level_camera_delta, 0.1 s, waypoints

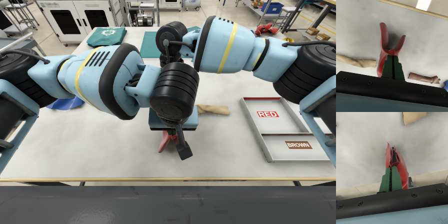R 11 356 323, 0 98 -17, 100 0 0, 3. L 13 353 202, 0 98 21, -100 0 1, 2. Base. Head 0 52. Camera 1358, 0 79 62, 100 0 0

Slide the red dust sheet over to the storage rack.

R518522499500501500497 L514517500500500500498 B500500500 E496497
